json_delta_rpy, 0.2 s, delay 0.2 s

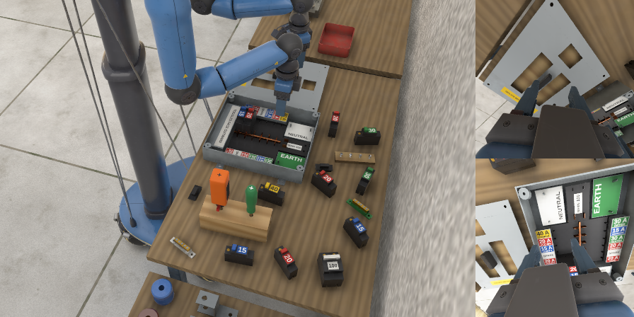R 373 -100 116, 0 0 -100, -32 -95 0, 63. L 436 117 123, 0 0 -100, 29 -96 0, 60. Base. Camera 189 -1118 1102, 2 63 -78, 100 -4 0

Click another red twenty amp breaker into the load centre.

{"right": {"position": {"x": 45.1, "y": -0.7, "z": -1.4}, "rotation": {"roll": 0.1, "pitch": 0.4, "yaw": 0.4}}}
